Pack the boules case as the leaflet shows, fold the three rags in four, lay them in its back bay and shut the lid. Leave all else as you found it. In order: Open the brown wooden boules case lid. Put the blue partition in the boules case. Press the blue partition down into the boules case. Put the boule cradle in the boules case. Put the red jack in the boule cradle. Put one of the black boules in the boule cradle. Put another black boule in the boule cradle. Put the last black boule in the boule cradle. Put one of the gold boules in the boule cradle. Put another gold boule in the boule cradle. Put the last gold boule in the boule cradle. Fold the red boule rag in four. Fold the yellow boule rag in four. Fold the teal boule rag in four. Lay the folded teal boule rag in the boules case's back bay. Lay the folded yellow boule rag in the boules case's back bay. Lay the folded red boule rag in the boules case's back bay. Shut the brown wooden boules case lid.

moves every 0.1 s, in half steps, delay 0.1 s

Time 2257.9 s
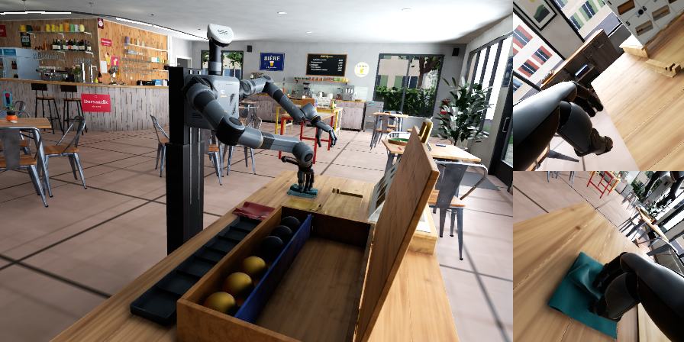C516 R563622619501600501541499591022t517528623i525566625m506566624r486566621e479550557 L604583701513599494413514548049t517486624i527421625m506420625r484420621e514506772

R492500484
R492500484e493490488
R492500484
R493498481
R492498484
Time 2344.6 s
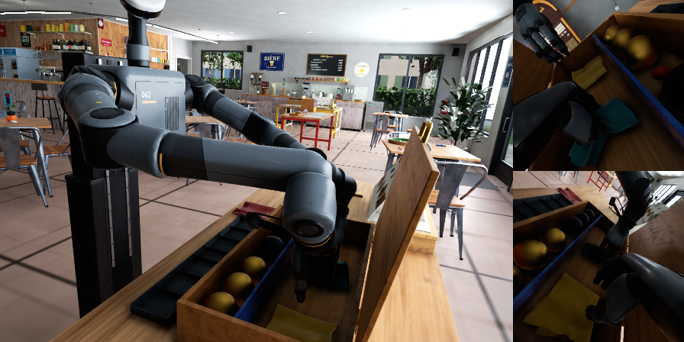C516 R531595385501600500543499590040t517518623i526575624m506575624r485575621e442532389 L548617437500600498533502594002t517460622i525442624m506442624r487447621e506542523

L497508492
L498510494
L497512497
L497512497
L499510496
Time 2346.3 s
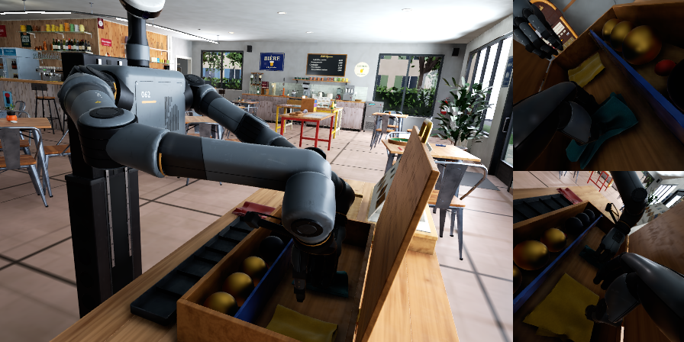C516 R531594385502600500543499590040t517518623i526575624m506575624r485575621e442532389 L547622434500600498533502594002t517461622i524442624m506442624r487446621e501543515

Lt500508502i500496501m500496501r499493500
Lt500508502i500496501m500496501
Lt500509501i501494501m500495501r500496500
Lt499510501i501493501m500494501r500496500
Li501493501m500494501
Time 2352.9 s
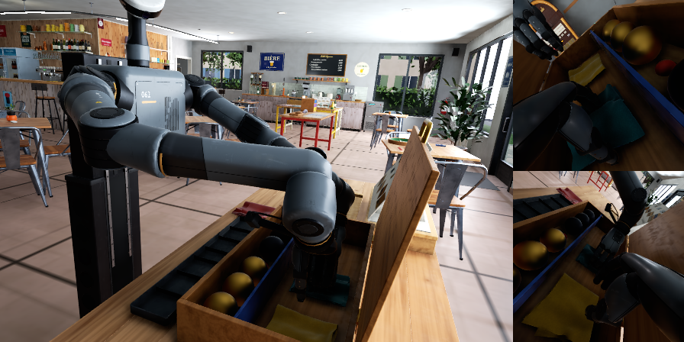C516 R531594385502600500543499590040t517518623i526575624m506575624r485575621e442532389 L547622434500600498533502594084t517505624i528406624m506404624r484411621e502543516

L498486501i500501500
L499478503
L499476504i500499500m500499500r500497500e518488525
L500474506i500497500m500497500r499493500
L499472504t500501500i501494500m500493500r499489500
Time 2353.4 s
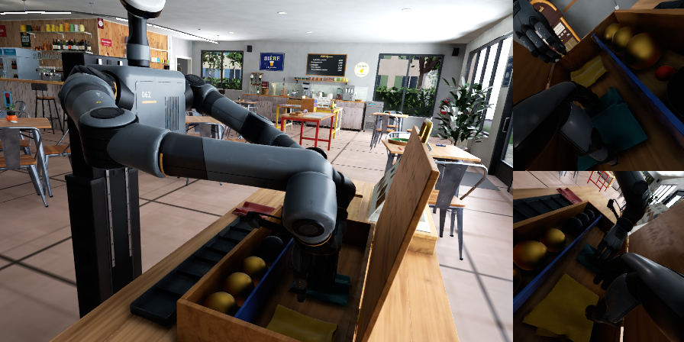C516 R531594385501600500543499590040t517518623i526575624m506575624r485575621e442531389 L547617435500600498533502594084t516505624i528405624m506405624r483409621e506541522

L498474505t501500500i500496500m500496500r499492500
L498476505t500501500i500497500m500497500r500495500
L500478506
L502484506
L501488504
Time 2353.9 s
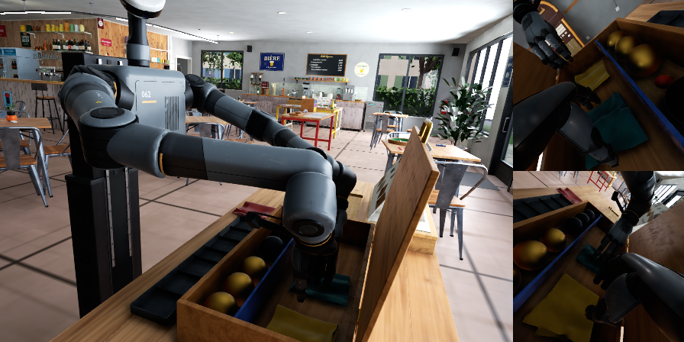C516 R531594385501600500543499590040t517518623i526575624m506575624r485575621e442532389 L547611436500600498533502594090t517507624i528400624m506400624r483400621e509540527

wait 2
L500500500
hold
L501498502t500499500
L500484506
L498466513i500502500m500501500r500501500
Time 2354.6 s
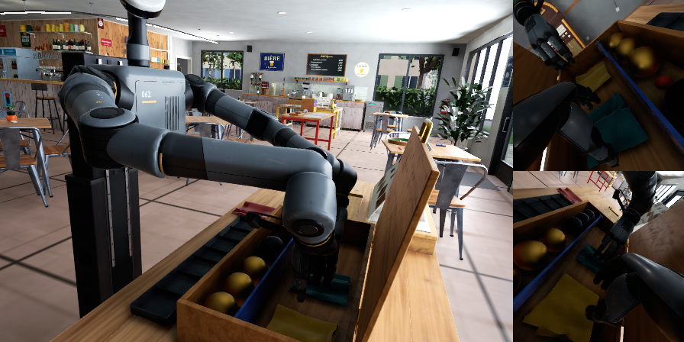C516 R531594385501600500543499590040t517518623i526575624m506575624r485575621e442532389 L547610437500600498533502594090t517506624i528400624m506400624r483400621e509539529

L497440520t500499500
L496422531r500502500e526462559
L492422543t500499500m500501500
L484436555i500501500
L477460572501502502500m500501500
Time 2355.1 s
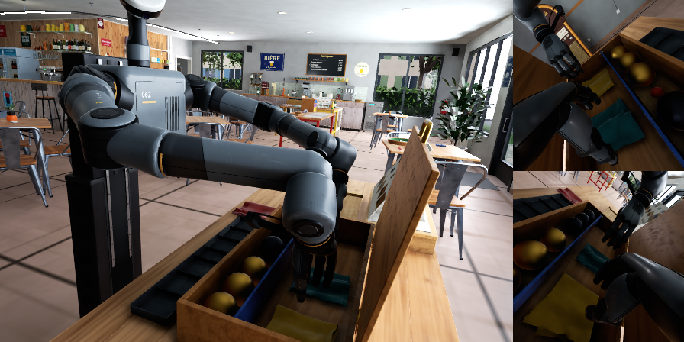C516 R531594385501600500543499590040t517518623i526575624m506575624r485575621e442532389 L546593445500600498533502594087t517505624i528402624m506401624r483402621e515531546

L472480587r500501500
L470492594t500499500m500501500
L470494594501502502500
L470498594e480482592
L472498593501502502500m500501500
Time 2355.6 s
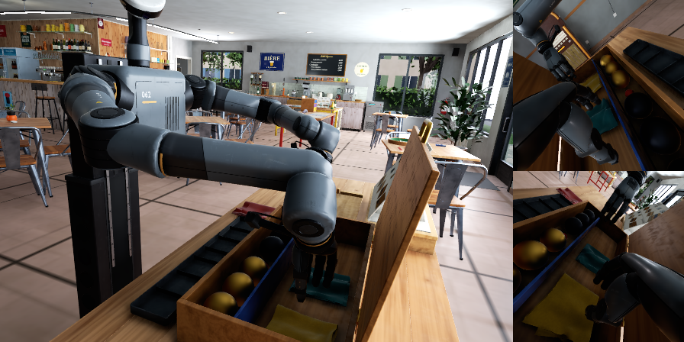C516 R531594385501600500543499590040t517518623i526575624m506575624r485575621e442532389 L538588468500600498534502594084t517504624i528403624m506402624r483403621e512528572

L475500594
L476502594501502502500t500499500i500501500r500501500
L474500592
L470496594501502502500m500501500
L468498594
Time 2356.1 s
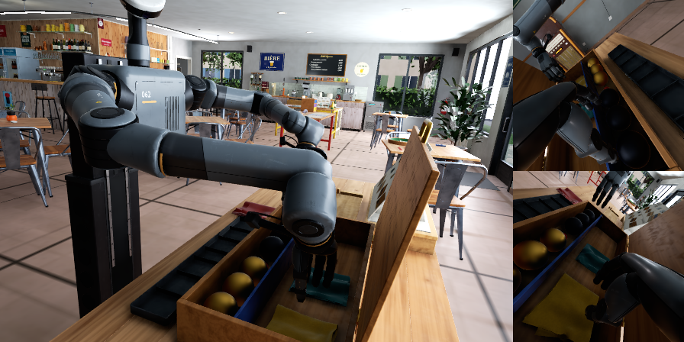C516 R531594385501600500543499590040t517518623i526575624m506575624r485575621e442532389 L531588493500600498536502593083t517503624i528404624m506403624r483403621e502522594

L470502598500502500500r500501500e445456567
L470506598500504500500e443450559
L467508597501504502500
L464514596501504502500
L461520593501506502500t500499500i500501501
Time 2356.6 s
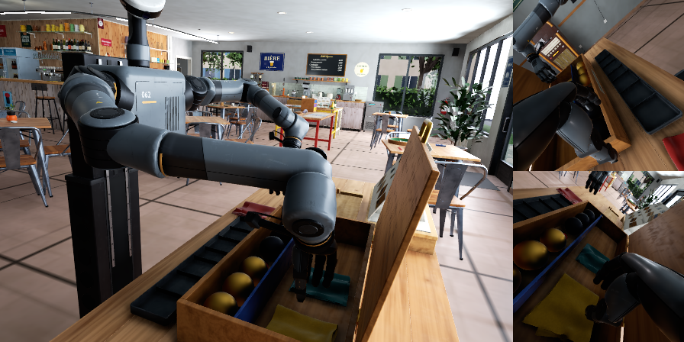C516 R531594385501600500543499590040t517518623i526575624m506575624r485575621e442532389 L522589518500600498538502592082t517502624i528404624m506404624r483404621e486509609

L459518592501506502500
L460516589503506501500i500501500m500501500
L460518589503506501500
L462524582501506502500r500501500
L473542565500506500500
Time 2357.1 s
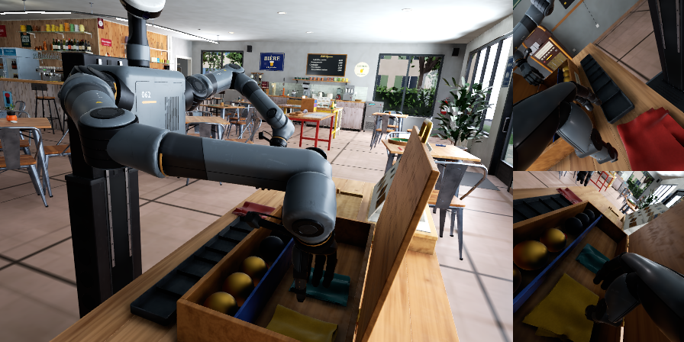C516 R531594385501600500543499590040t517518623i526575624m506575624r485575621e442532389 L511594543500600498543501590080t517501624i528405625m506405624r483404621e473496614

L483560542
L495566521
L499562504
L502548499
L502532499
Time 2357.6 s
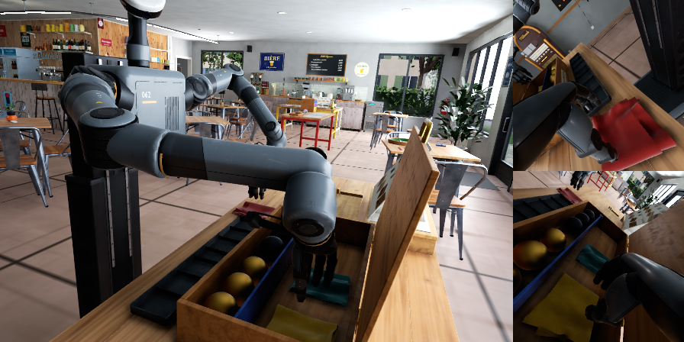C516 R531594385501600500543499590040t517518623i526575624m506575624r485575621e442532389 L508609550500600498545502589080t517501624i528405625m506405624r483405621e476503615

L502514499
hold
hold
L500500500
L500502500i500501500
L497508503500502500500m500501500
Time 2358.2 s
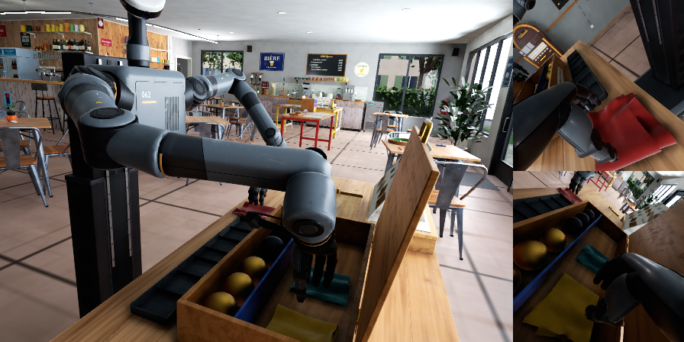C516 R531594385501600500543499590040t517518623i526575624m506575624r485575621e442532389 L509612550500600499545501589080t517501624i528405625m506405624r483405621e477504615

L496514506r500501500
L494520506500504500500t500499500
L494526506500506500500i500501500m500501500r500501500
L496530506500506500500t500497500i500503500m500502500
L497530503500504500500t499499500i500501500m500501500
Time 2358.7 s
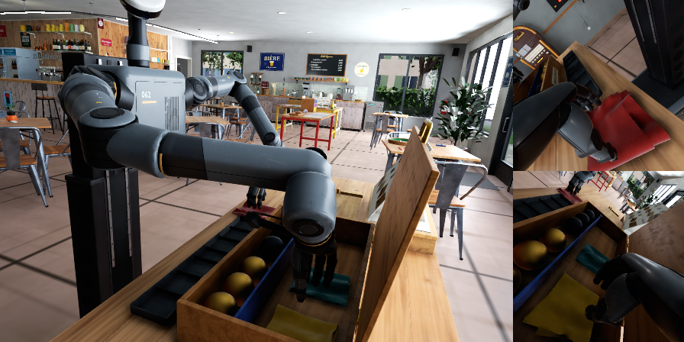C516 R531594385501600500543499590040t517518623i526575624m506575624r485575621e442532389 L508618552500600499548501588077t517500624i528407625m506406624r483406621e478508615

L498528501
L501526502i500499500
L501522502
L501518502
L501512502
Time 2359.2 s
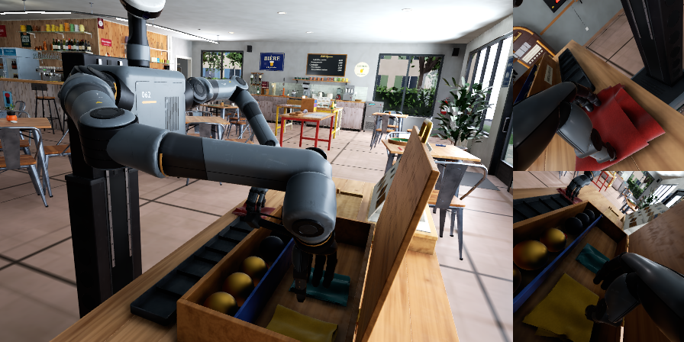C516 R531594385501600500543499590040t517518623i526575624m506575624r485575621e442532389 L508625552500600498549502587077t516500624i528407625m506407624r483406621e480513614

L500510500
hold
Lt501500500m500500501
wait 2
Li500502500m500501500r500505500
Lt500493501i500505501m500502501r501507500
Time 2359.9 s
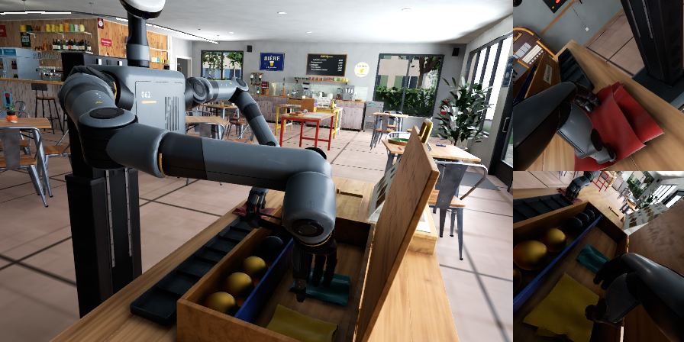C516 R531594385501600500543499590040t517518623i526575624m506575624r485575621e442532389 L508625552500600498549502587077t517501624i528407625m506407624r483406621e480514614

Lt500486501i499508501m500504500
Lt501483500i499510500m500505500r500503500
L501506502t501487500m500505500r500502500
Lt501489499i499509500m500506500r500504500
Lt500494499i499508500m500508500r501508500
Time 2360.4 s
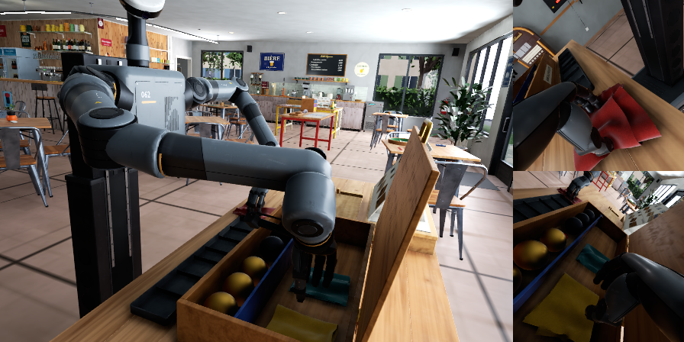C516 R531594385502600500543499590040t517518623i526575624m506575624r485575621e442532389 L508625552500600498549502587056t517486624i527416625m506411624r484414621e480514614

Lt500497499i500505500m500506500r501506500
Lt500504500i500501500m500502500r500501500
Lt500509500i500496500m500498500r500495500
Lt500510500i500495500
Lt499509500i500495500m500498501r500496500
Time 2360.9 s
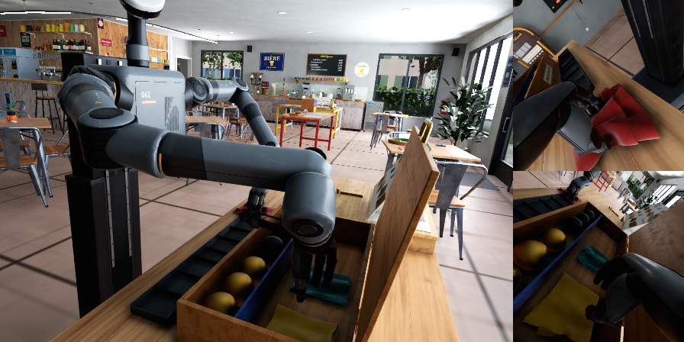C516 R531594385502600500543499590040t517518623i526575624m506575624r485575621e442532389 L508625552499600498549502587054t517487624i527418625m506415624r484417621e480514614

Lt499506500i500495500
Lt500504500i500495500
Lt500502500
Lt500497500i500501500m500501500r500505500
Lt500490500i500505500m500502500r501506500
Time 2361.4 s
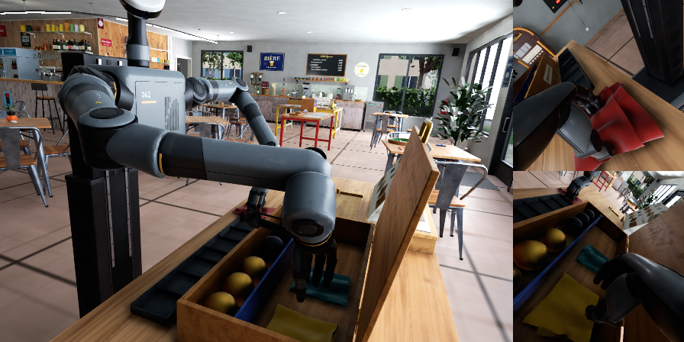C516 R531594385502600500543499590040t517518623i526575624m506575624r485575621e442532389 L508625552500600498549502587063t517494624i527415625m506414624r484415621e480514614

Lt501484500i499509500m500504500
Lt501483499i499510500m500505500r500504500
Lt501486498i499510499m500507499r500505500
Li499509499m500507500r501507500
Lt500497499m500507500r501507500
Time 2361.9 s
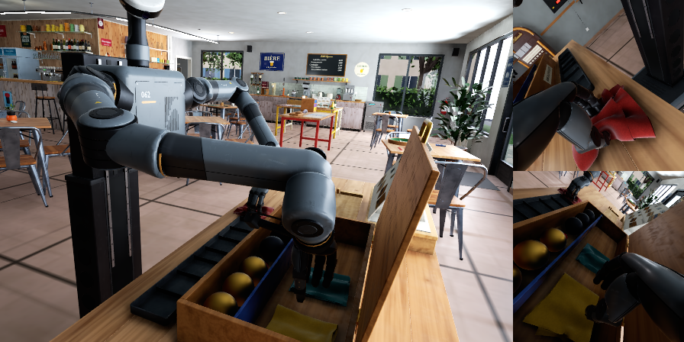C516 R531594385502600500543499590040t517518623i526575624m506575624r485575621e442532389 L507625552499600498549502587034t518474622i526425624m506422624r485424621e480514614

Lt500501500r501506500
Lt499503501
Lt499505501i500500501m500500501r500499500
Li500498501m500499501r500499500
Lt500497500i500501500m500501500r500501500
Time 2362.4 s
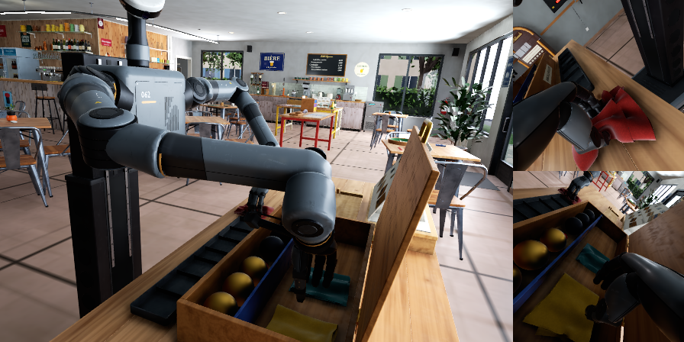C516 R531594385502600500543499590040t517518623i526575624m506575624r485575621e442532389 L508625552499600498549502587035t517478623i526427625m506425624r485428621e480514614

Lt501492499i500504499m500502499
Lm500502500r500502500
Lt500496500i500503500m500502500r500502500
Lt499500500i500501500
Lt499502501r500502500
hold
